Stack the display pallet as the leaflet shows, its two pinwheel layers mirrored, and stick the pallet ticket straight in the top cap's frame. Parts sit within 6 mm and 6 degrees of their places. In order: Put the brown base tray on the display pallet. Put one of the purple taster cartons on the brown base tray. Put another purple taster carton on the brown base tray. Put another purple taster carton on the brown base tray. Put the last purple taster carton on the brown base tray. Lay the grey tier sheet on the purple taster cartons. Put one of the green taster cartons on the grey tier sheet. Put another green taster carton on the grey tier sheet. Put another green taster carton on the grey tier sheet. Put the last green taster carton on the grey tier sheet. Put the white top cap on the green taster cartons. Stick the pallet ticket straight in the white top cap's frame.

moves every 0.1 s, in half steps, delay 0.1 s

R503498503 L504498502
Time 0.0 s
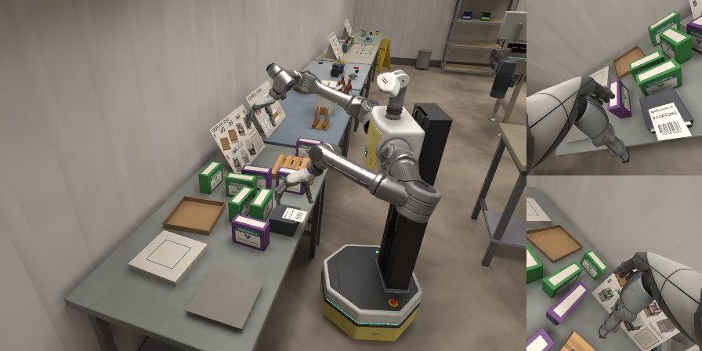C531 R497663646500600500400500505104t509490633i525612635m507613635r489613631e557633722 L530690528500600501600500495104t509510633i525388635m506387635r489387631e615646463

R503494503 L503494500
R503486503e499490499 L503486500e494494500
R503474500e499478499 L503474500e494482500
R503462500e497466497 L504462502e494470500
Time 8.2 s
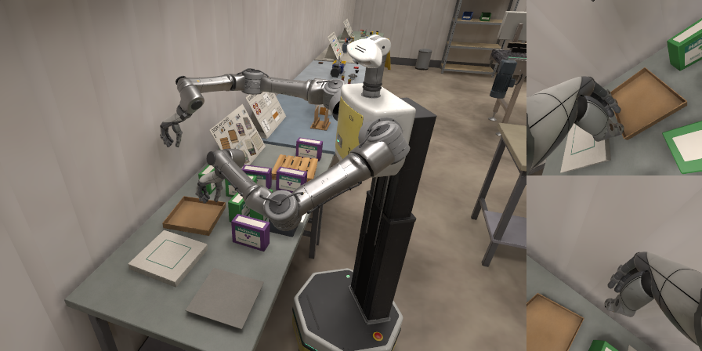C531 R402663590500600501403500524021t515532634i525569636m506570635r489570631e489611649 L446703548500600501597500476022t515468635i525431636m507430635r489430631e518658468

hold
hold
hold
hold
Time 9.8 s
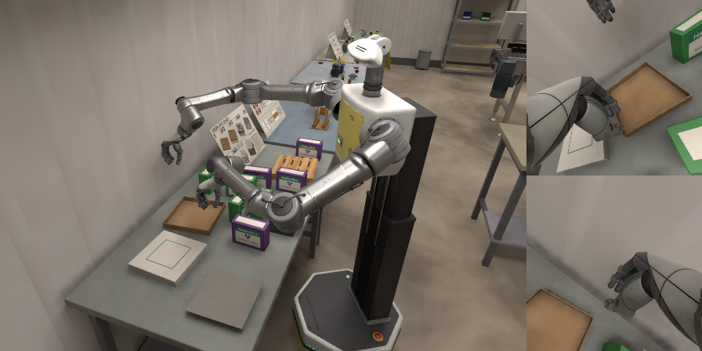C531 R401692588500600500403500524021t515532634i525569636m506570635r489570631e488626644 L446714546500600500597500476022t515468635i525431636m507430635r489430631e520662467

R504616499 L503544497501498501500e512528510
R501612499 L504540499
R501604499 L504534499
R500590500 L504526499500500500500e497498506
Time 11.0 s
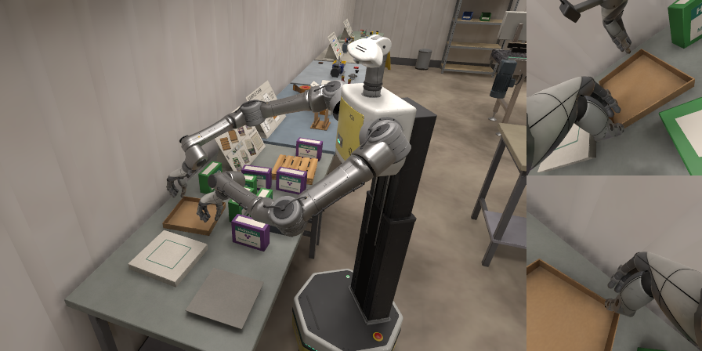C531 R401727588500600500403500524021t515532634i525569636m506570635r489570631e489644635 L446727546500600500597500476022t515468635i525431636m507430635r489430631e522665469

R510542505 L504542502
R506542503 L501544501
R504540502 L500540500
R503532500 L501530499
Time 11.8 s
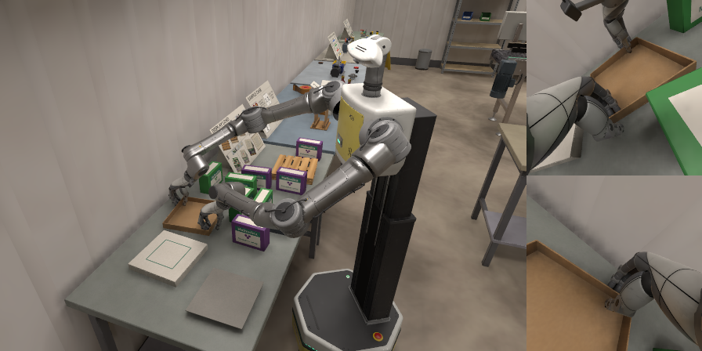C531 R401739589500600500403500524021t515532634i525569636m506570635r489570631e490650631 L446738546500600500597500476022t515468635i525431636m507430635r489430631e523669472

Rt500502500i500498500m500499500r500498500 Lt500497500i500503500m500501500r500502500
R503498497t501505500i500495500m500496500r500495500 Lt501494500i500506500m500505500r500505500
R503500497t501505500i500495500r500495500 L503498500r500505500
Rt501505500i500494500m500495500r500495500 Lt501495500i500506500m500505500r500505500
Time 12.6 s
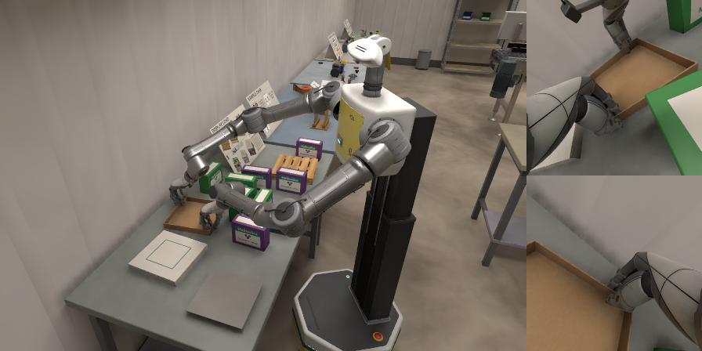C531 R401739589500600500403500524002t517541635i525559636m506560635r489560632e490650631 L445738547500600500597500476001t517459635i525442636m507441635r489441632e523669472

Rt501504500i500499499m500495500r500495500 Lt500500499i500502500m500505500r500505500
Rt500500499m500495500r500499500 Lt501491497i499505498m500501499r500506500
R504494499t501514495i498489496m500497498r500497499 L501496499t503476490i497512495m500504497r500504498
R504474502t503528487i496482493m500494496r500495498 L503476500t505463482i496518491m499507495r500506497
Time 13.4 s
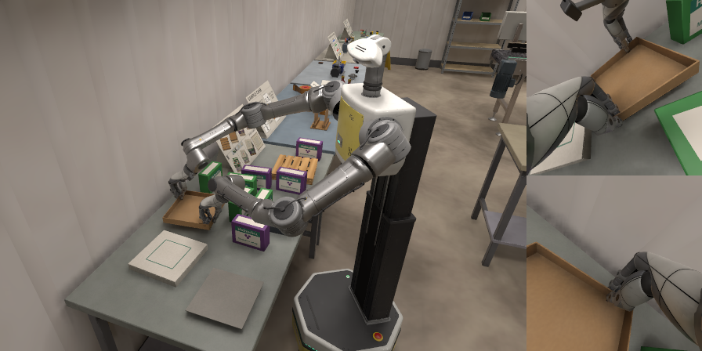C531 R402726590499600500403499523000t517543634i524556636m506557634r489556631e490644638 L446725547500600500597500476000t517457634i523444635m506443634r488443632e521665469

R513400490501494499500t504536481 L519402493500494500500t504464481
R519402482501488499500t504536481 L535404497500488500500t504464481
R528410471501484499500t504536481 L555410503500482500500t504464481
R542426460500476497500t504536481i495477489 L575426506499474499500t504464481r501508496e495486494
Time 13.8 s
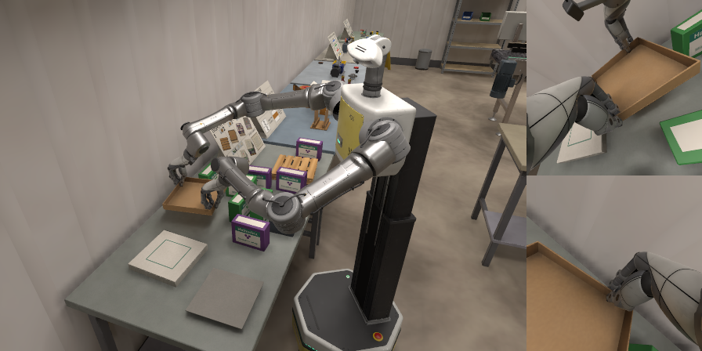C531 R406705585499600501401499514000t517543634i524556636m506557634r489557631e489633645 L454704547499600501599501485000t517457634i523444635m506443634r488443632e519658464

R554444452499470499500t504536481 L589444507499468499500t504464481e498500504
R564468442499466499500t504536481 L599468511499464499500t503464481e500506514
R568482438500464497500t504535481 L601484514499464499500t503463481e485488519
R574496436500462497500t504535481 L603494516499462499500t503463481m500507496r500507497e474464525
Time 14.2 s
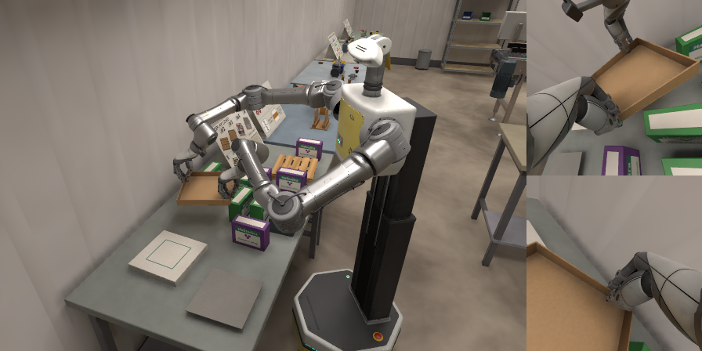C531 R417699576499600501400499493000t517544634i526556636m506557635r488557631e490629649 L472699549499600501600501506000t517457634i523445635m506444634r489444631e519657465

R577500439500462497500t503535482 L600498513499460499500t503463481r500506497e464450534
R581500437500462497500t503535482 L600500516499460499500t503463481i497519491e463448548
R584504435500462497500t503535482 L597502518499462499500t503463481e464458561
R580502436499466499500t503535482 L586500515499464499500t503463481e470464564
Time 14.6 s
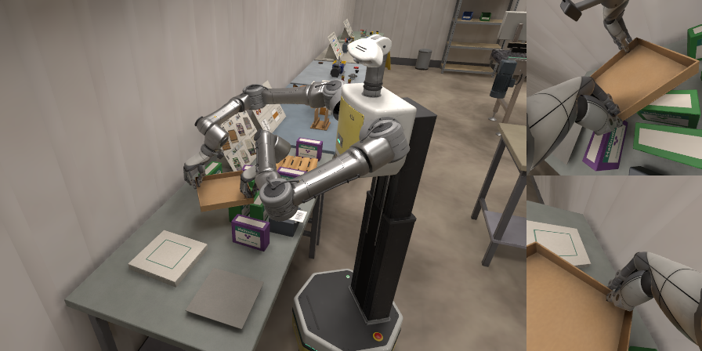C531 R432699563499600501406500466000t517544634i526556636m506557635r488557631e491629650 L492699552499600502594501533000t517458634i526445635m506444634r489444631e512648473

R574504441499470499500t503535482 L575502512497468497500t503463481i495517492m500506497e474470560
R558502454500476497500t503535482 L553500510497476497500t503463480e479464550
R543502467500484497500t503535482 L537498507499484499500t503463480i495518491e482462539
R526500484500492497500t503535482 L516498502499490499500t503463480m499506497e488472519
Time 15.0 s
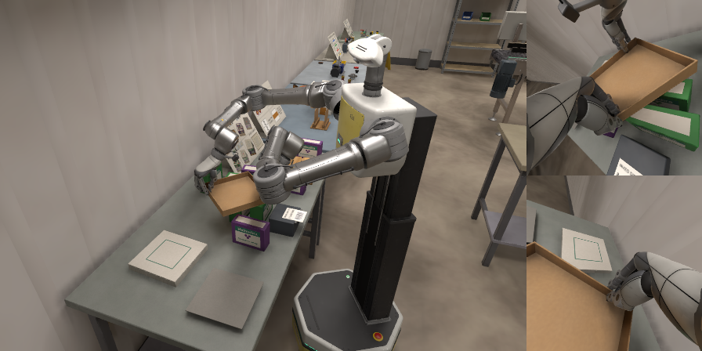C531 R443699554499600501413500450000t517544634i526556636m506557635r488557632e490630649 L504699554499600501587500549000t517457634i523445635m507444634r489444631e507641483

Rt503535482 L506498500t503463481i497519491
Rt503535482 L499498499t503463481
Rt503535482 Lt503463481
Rt503535482 Lt503463480i495517491
Rt503535482 Lt503463481 B498499494
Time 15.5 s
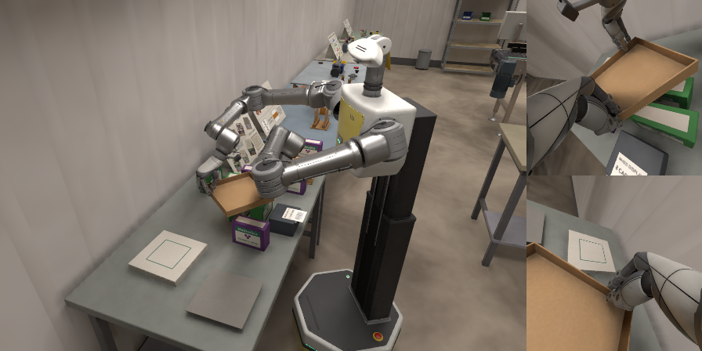C531 R444699554500600501414500449000t517544634i526556636m506557635r488557632e490630649 L505699554500600500586500550000t517458634i526445635m506444634r489444631e507640485

Rt503535482 Lt503463481 B495496484
Rt503535482 Lt503462481i494516492m500505498 B492493471
R508500503t503534482 Lt503462481 B488491460
Rt503534482 Lt503462480 B485489449
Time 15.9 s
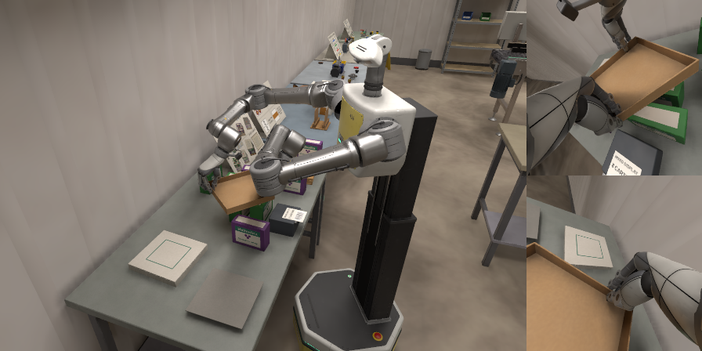C531 R447699568500600501410500456000t517544634i526556636m506557635r488557632e500630660 L507699565500600501590500544000t517458634i527445635m506444634r489445631e504640496

Rt503534482 Lt503462480i494517492 B482486439
Rt503534482 Lt503462480 B480485431
Rt502534482i493476488 Lt503462480 B477484425
Rt502534482r500493497 Lt503462480i495518491 B476483421
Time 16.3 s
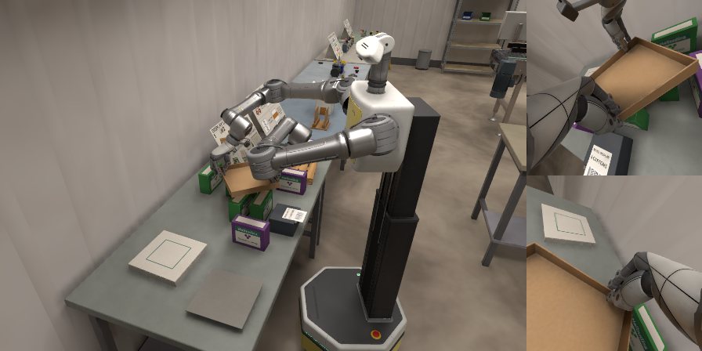C531 R459700607500600501404500473000t517544634i526556636m506557635r488557632e528630686 L518699592500600500597500526000t517458634i525445635m507444634r489445631e501640524

Rt502534482 Lt503462480 B475482418
Rt502534482 L500498500501500501500t503462480 B475482417
Rt502534482r501493497 Lt503462480 B476483419
Rt502534482m500492496 Lt503462480 B477483422
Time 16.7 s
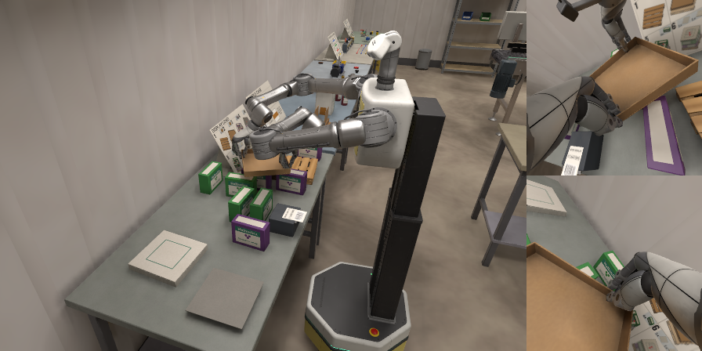C531 R483699650500600501400500497000t517544634i526556636m506557635r488557632e569630711 L537699621500600501600500502000t517458634i525445635m507444634r489445631e505640559

Rt502534482 Lt503462480 B478484428
Rt502534482 Lt503462480 B480486435
Rt502534482 L496498498t503462480 B483488444
Rt502534482 Lt503462480 B487490454
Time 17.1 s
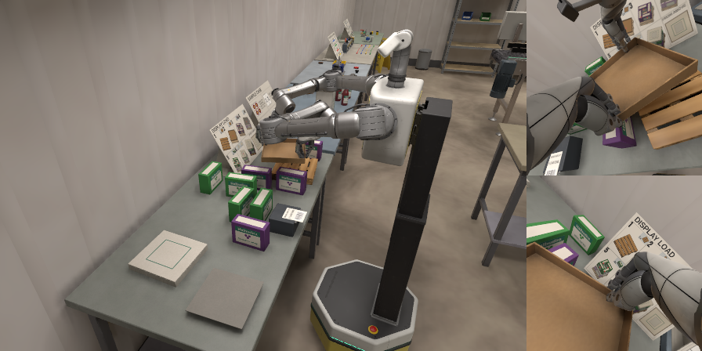C531 R510699679500600500401500516000t517544634i526556636m506557635r489557632e606630723 L558699641500600501599500484000t517458634i525445635m507444634r489445631e514640586

Rt502534482 Lt503462480 B490492465
Rt502534482 Lt503462480 B494495477
Rt502534482 Lt502462480 B497497489
Rt502534482 Lt502462480
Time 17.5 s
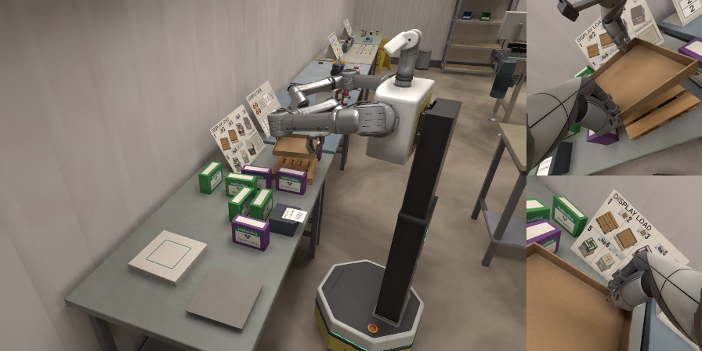C531 R521699689500600501403500523000t517544634i526556636m506558635r489557632e620630726 L566699647500600501597500476000t517458634i525445635m507444634r489445631e519640596

Rt502534482 Lt502462480
Rt502534483 Lt502462480m499504498
Rt502534483 Lt502462480
Rt502534483 Lt502462480
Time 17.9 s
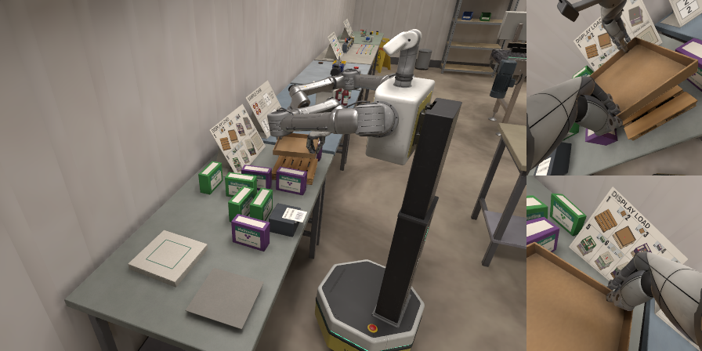C531 R521699689500600501403500523000t517544634i526556636m506558635r489557632e620630726 L566699647500600501597500476000t517458634i525445635m506444634r489445631e519640596

Rt502534483 Lt502462480
Rt502534482 Lt502462480
Rt502534482 Lt502462480
Rt502534483 Lt502462480
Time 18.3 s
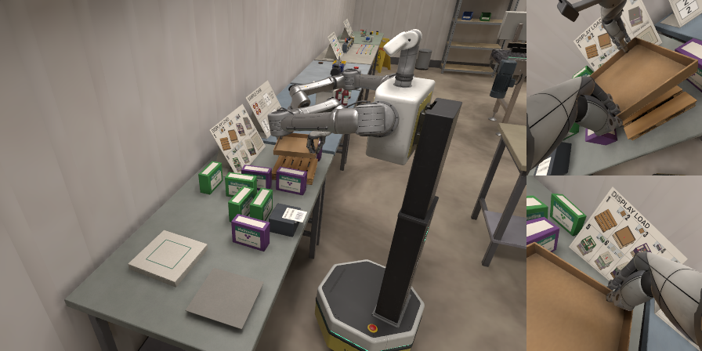C531 R521699689500600501403500523000t517544634i526557636m506558635r489557632e620630726 L566699648500600501597500476000t517458634i525445635m506444634r489445631e519640596

Rt502534483 Lt502462480
R504508496t502534483 L499506501t502462480
R506524497t502534483 L496522501t502462480e498488504
R504544499497502500500t502534482 L494542503499500501500t502462480e500476511
R503560500t502534482 L493556507t502462480e507472519
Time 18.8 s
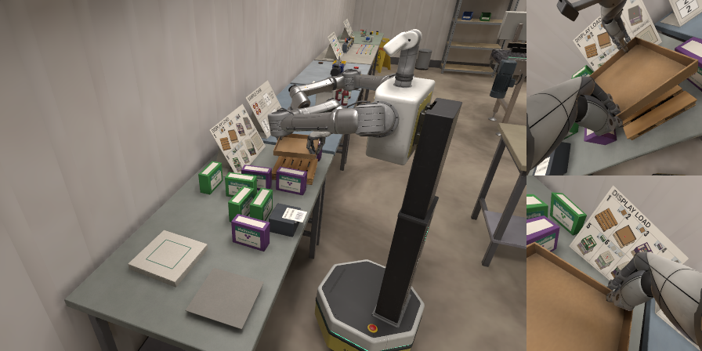C531 R522704690500600500403500523000t517544634i526557636m506558635r489557632e621633726 L566704648500600500597500476000t517458634i525445635m506444634r489445631e519638597

R503570503497502500500t501534482i493475487 L494566508499502501500t502462480e512476524
R504574504499502501500t501534483 L494570505499502501500t501462480e515480527
R504570502497504503500t501534483 L496568504499502501500t501462480e518490525
R506564500t501534482 L498562504t501462480
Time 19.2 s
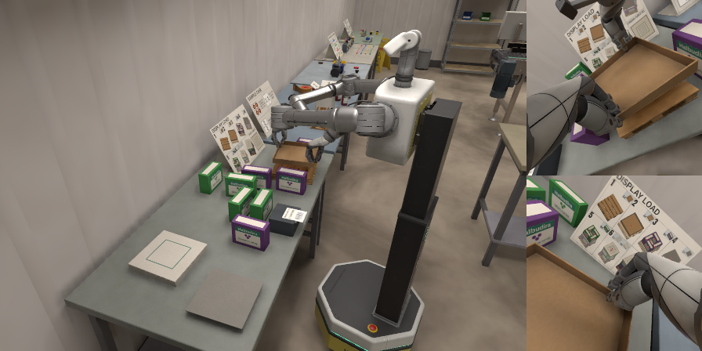C531 R521718691499600498403500524000t517544634i526556636m506557635r489557631e621641724 L565718649499600498597500475000t517458634i525445635m506444634r489445631e523635603

R507558499t501534482 L498552504499500501500t501462480
R504546496t501534482 L497538500t501462480
R502534496t501534482 L496524498t501462480
R503522494t501534482 L496518498t501462480
